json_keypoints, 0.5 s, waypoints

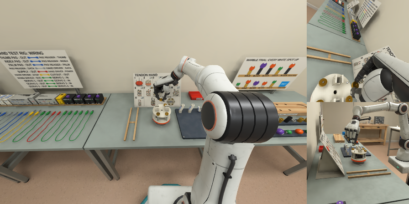R 643 110 166, 2 -1 -100, 49 87 0, 8, tips 21 46 177, 22 85 178, 9 64 89, -15 60 80, -31 60 72. Base. Camera 27 158 620, 78 1 -62, 1 -100 0
{"arm": {"points": [640.2, 111.5, 285.5, 636.1, 98.1, 165.5, 649.7, 122.6, 165.5], "thumb": [21.2, 45.6, 176.6], "index": [22.0, 85.3, 178.2], "middle": [9.5, 64.3, 89.0], "ring": [-14.6, 60.3, 80.0], "little": [-31.3, 59.6, 72.5]}, "base": [0.0, 0.0, 0.000]}

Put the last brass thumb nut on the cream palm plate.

{"arm": {"points": [642.5, 134.2, 254.4, 641.8, 125.0, 134.4, 645.9, 144.6, 134.5], "thumb": [22.4, 60.7, 171.9], "index": [24.3, 71.1, 173.6], "middle": [9.4, 64.3, 88.8], "ring": [-14.2, 59.9, 80.3], "little": [-30.5, 59.1, 72.7]}, "base": [0.1, 0.0, 0.000]}
